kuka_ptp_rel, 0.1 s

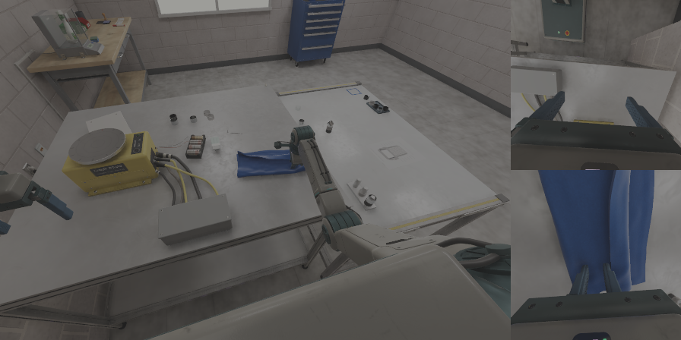R joints 30 12 71 9 -89 99, 688 -364 925, 21 -5 -98, 95 -22 21, 25. L joints -26 143 124 123 -40 31, 449 380 1221, 0 0 -100, 0 100 0, 110. Torso joints 914. Camera 126 -19 1621, 62 -18 -76, -28 -96 0

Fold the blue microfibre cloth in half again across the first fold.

R: PTP_REL {A1 0.96, A2 0.01, A3 -1.47, A4 0.15, A5 -0.44, A6 -0.26}
R: GRIP(30.1)
L: PTP_REL {A1 0.04, A2 -0.05, A3 0.03, A4 -0.05, A5 -0.03, A6 0.04}
